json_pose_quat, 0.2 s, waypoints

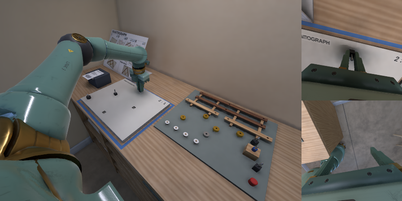R 381 -469 1098, 0 0 -100, 0 -100 0, 110. L 571 533 889, 7 7 -99, -1 -100 -7, 15. Base. Camera 159 59 1310, 56 53 -63, 69 -73 0
{"right": {"position": [0.381, -0.469, 1.098], "rotation": [0.000, -1.000, 0.000, 0.000], "gripper": 0.110}, "left": {"position": [0.571, 0.533, 0.889], "rotation": [0.036, -0.999, 0.004, -0.037], "gripper": 0.015}, "base": [0.000, 0.000, 0.000]}

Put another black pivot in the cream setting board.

{"right": {"position": [0.380, -0.469, 1.098]}, "left": {"position": [0.572, 0.534, 0.883], "rotation": [0.008, -1.000, 0.004, -0.007], "gripper": 0.000}, "base": [0.000, 0.000, 0.001]}
